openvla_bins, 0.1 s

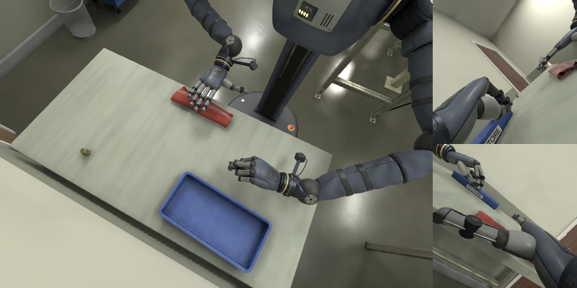R -26 -146 772, -29 75 60, -36 49 -79, 96, tips 122 2 32, 26 144 97, 4 153 102, -18 145 97, -39 123 85. L 51 68 625, -84 3 54, 46 56 68, 0, tips 15 -43 125, 24 -50 125, 6 -49 125, -10 -41 62, -22 -40 56. Camera 1536, 5 -36 -93

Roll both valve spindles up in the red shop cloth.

126 130 119 140 135 126 255 128 128 128 128 128 128 128 128 128 128 128 128 128 128 128 128 128 128 128 128 128 0 128 128 128 128 128 128 128 128 128 128 128 128 128 128 128
